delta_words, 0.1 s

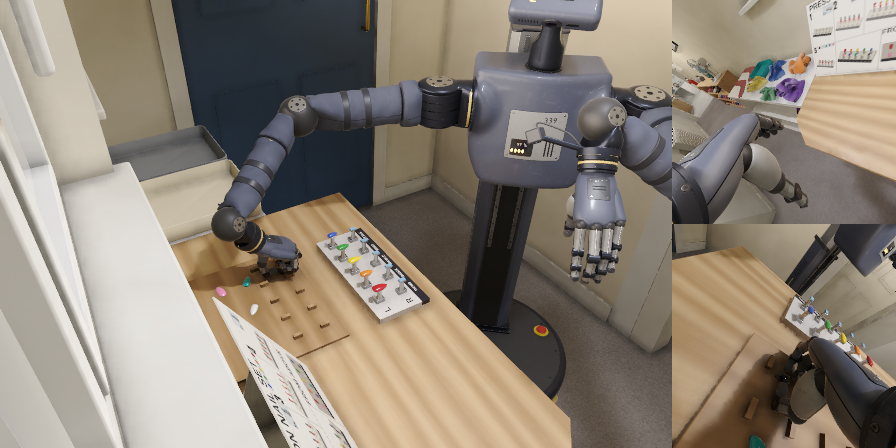R -147 870 987, 2 100 1, 89 -2 46, 9, tips 18 29 106, 18 65 107, 6 43 75, -10 40 67, -22 39 60. L 391 597 720, 0 100 0, 18 0 98, 96, tips 15 12 123, 21 -106 124, 4 -106 125, -13 -107 122, -28 -104 102. Base. Camera 873, -1 59 81, 100 2 0

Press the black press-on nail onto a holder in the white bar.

R down 1 tipaway 0 close 6t500504501i501495501m500500500r500500499l500500500 L right 0 B500500500
